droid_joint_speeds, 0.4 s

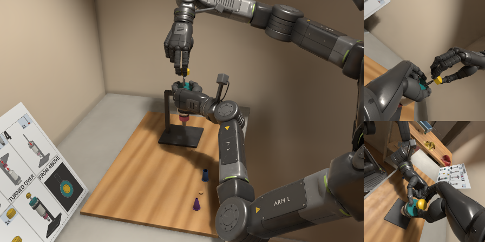R joints 107 30 -85 48 126 -95 -75, 587 -196 256, 2 -1 -100, -17 99 -2, 23, tips 15 26 124, 24 66 125, 6 64 125, -11 43 56, -22 42 51. L joints 51 -1 -59 92 -27 -48 148, 579 -184 214, 46 -89 0, -89 -46 0, 13, tips 15 -27 124, 16 -66 126, 6 -44 74, -10 -41 66, -22 -39 60. Torso joints 226. Base. Camera 154 815 700, 35 -80 -49, -92 -40 -1

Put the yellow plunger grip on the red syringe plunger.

[-0.01, 0.01, 0.00, 0.02, 0.00, 0.01, 0.01, 0.91, 0.000, 0.000, 0.000, 0.000, 0.000, 0.000, 0.000, 0.000, 0.000, 0.000, 0.000, 0.000, 0.000, 0.000, 0.000, 0.09, 0.00, -0.08, -0.07, 0.00, -0.02, 0.12, 0.86, 0.000, 0.000, 0.000, 0.000, 0.000, 0.000, 0.000, 0.000, 0.000, 0.000, 0.000, 0.000, 0.000, 0.000, 0.000, -0.001, 0.000, 0.000, 0.000]
